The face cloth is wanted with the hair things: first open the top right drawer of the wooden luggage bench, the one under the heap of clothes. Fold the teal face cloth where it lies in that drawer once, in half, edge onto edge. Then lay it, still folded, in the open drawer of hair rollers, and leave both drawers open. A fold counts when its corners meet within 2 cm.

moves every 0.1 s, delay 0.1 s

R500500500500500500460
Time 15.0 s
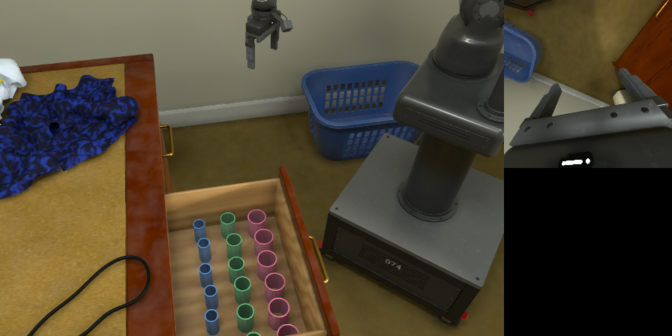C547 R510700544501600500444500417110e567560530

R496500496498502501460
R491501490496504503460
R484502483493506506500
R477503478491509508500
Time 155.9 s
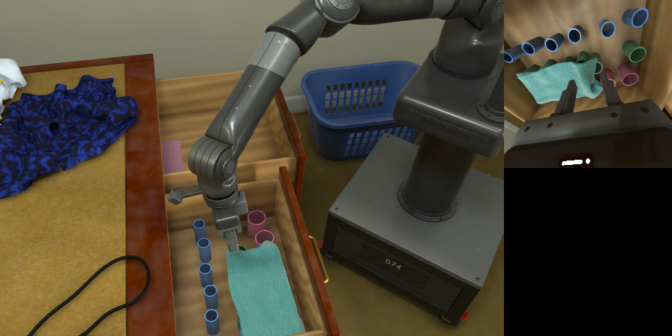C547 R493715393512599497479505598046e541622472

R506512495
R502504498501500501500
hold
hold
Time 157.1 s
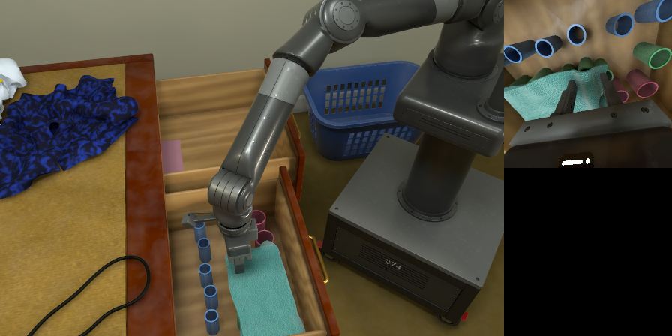C547 R495729390504600501480500598046e543627466

R501500497
R501499497500500500490
R501500497500500500490
R501500497500500500490
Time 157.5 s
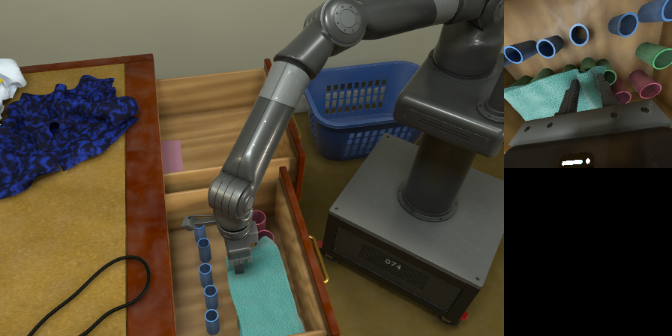C547 R495729389504600501480500598036e543628465

R500500498500500500490
R500499499500500500490
R500499500500500500490
R500500500500500500490
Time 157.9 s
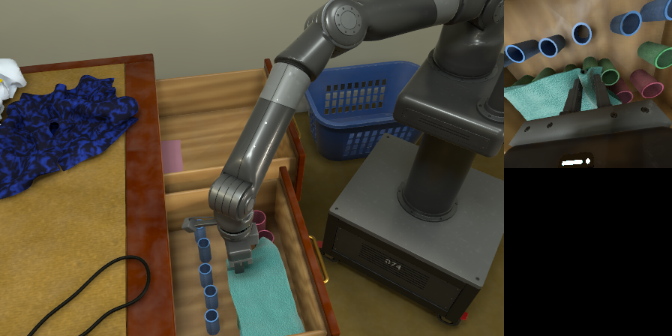C547 R495729388504600501480500598024e543628465

R499500500500500500492
R500500501500500500493
R500500501500500500495
R500500500500500500495
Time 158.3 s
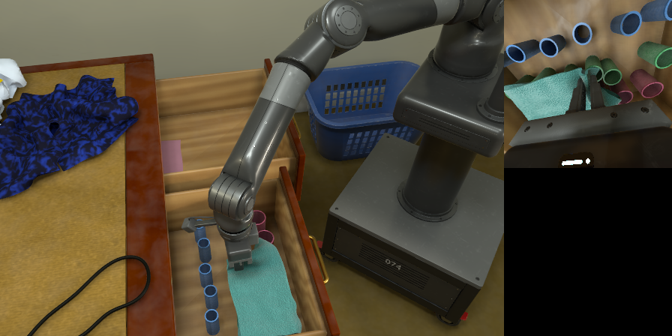C547 R495729388504600501480500598011e543628465

R500501500500500500495
R500501500
hold
hold
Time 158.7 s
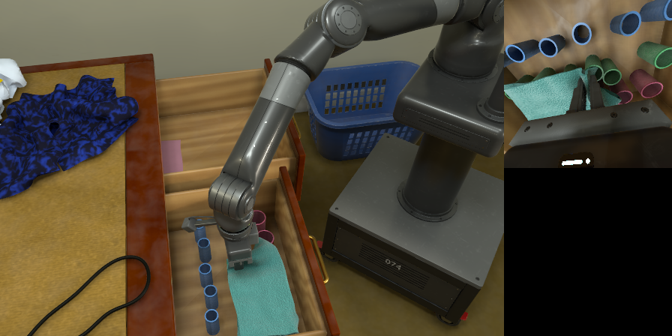C547 R495729389504600501480500598009e543628465

R500497498
R501494496
R501494493
R501497492
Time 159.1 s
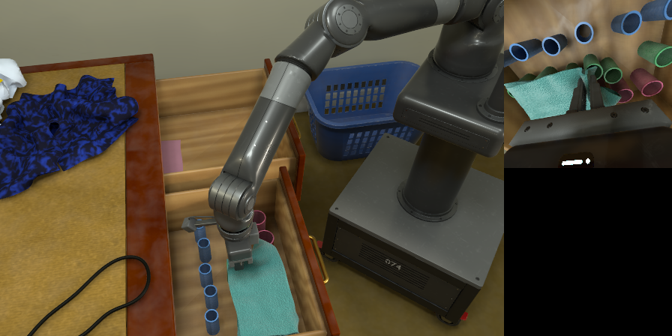C547 R495728387504600501480500598009e544628464

R501499491
R501500490
R501501490
R501503491
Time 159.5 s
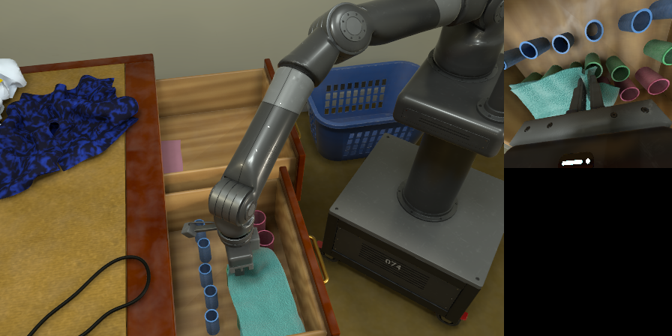C547 R496727383504600501480500598009e545630461

hold
hold
hold
hold
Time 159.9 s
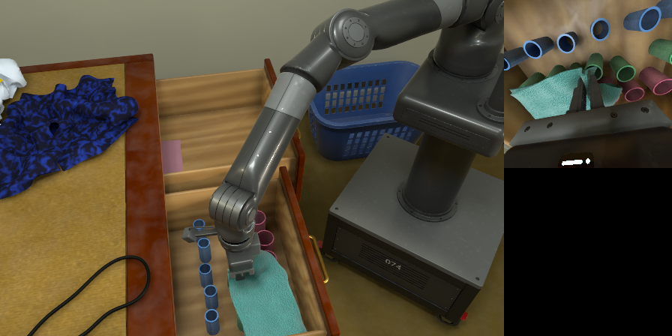C547 R496728382504600501480500598009e546632458

R499498504
R499496508
R499494508499500501500
R501492505
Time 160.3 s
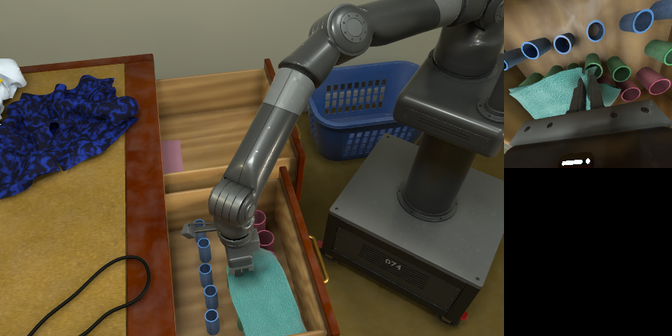C547 R496727383504600501480500598009e546630460

R500490504
R500489502
R501490502
R501489502
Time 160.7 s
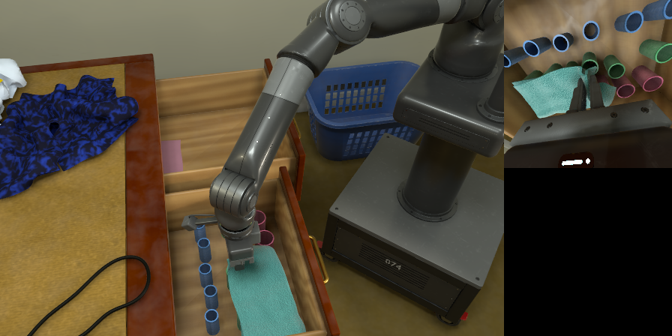C547 R496723385503600500480500598009e544625463

R500489502e498495505
R500490501
hold
R501498500
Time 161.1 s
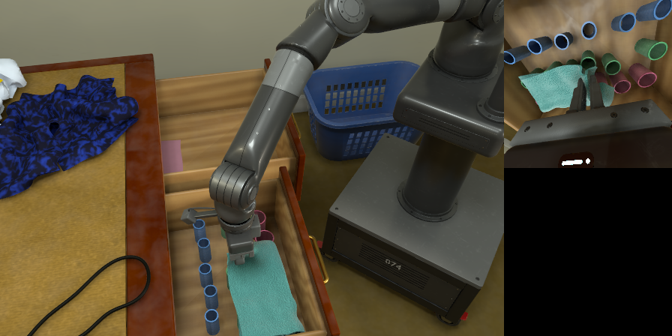C547 R496719386503600500480500598009e544623465

hold
R500499500
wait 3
R499500503506500503500
R497500505511500506500
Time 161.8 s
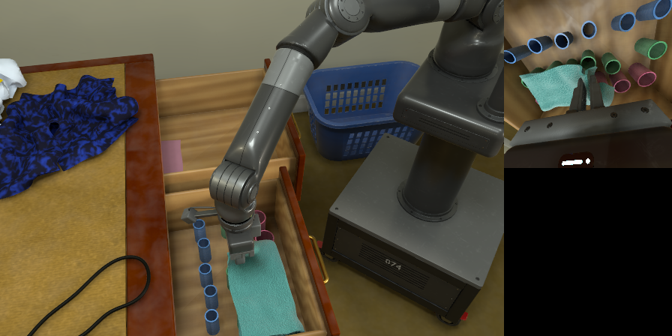C547 R496719386503600500480500598009e544622465

R497500506514499508500
R497500507514499509500
R497500507514499509500
R497500507515499509500
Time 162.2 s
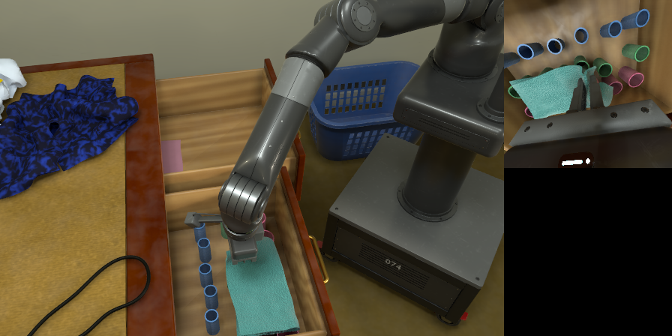C547 R495719388492598517480482596009e548622457

R497502507515499509500
R497503507515498508500
R496505508515498508500
R497506508515498508500
